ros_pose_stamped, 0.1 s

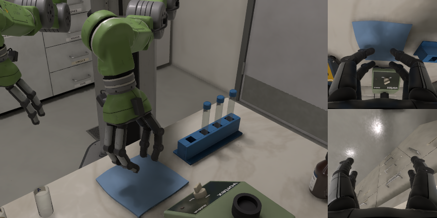R 616 -160 957, 0 0 -100, 0 100 0, 126, tips 18 -74 147, 18 74 147, -18 74 147, -18 -74 147. L 765 187 970, 22 24 -94, -74 67 0, 33, tips 18 24 147, 18 -25 147, -18 -25 147, -18 25 147. Camera 1302 267 1437, -84 -5 -54, -8 100 2
right_pose: {position: {x: 0.6156, y: -0.1597, z: 0.9568}, orientation: {x: 0.000, y: -1.000, z: 0.000, w: 0.001}}
right_gripper: {position: 0.1261}
right_thumb: {thumb_x: 0.0184, thumb_y: -0.0738, thumb_z: 0.1467}
right_index: {index_x: 0.0184, index_y: 0.0736, index_z: 0.1467}
right_middle: {middle_x: -0.0184, middle_y: 0.0736, middle_z: 0.1467}
right_ring: {ring_x: -0.0184, ring_y: -0.0736, ring_z: 0.1467}
left_pose: {position: {x: 0.7652, y: 0.1865, z: 0.9704}, orientation: {x: -0.400, y: 0.901, z: 0.067, w: 0.152}}
left_gripper: {position: 0.0333}
left_thumb: {thumb_x: 0.0184, thumb_y: 0.0243, thumb_z: 0.1470}
left_index: {index_x: 0.0184, index_y: -0.0250, index_z: 0.1465}
left_middle: {middle_x: -0.0184, middle_y: -0.0250, middle_z: 0.1465}
left_ring: {ring_x: -0.0184, ring_y: 0.0249, ring_z: 0.1465}

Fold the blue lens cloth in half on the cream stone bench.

right_pose: {position: {x: 0.6154, y: -0.1597, z: 0.9568}, orientation: {x: 0.000, y: -1.000, z: 0.000, w: 0.000}}
left_pose: {position: {x: 0.7674, y: 0.1851, z: 0.9550}, orientation: {x: -0.400, y: 0.901, z: 0.067, w: 0.152}}
left_gripper: {position: 0.0334}
left_thumb: {thumb_x: 0.0184, thumb_y: 0.0246, thumb_z: 0.1471}
left_index: {index_x: 0.0184, index_y: -0.0253, index_z: 0.1466}
left_middle: {middle_x: -0.0184, middle_y: -0.0253, middle_z: 0.1466}
left_ring: {ring_x: -0.0184, ring_y: 0.0253, ring_z: 0.1466}
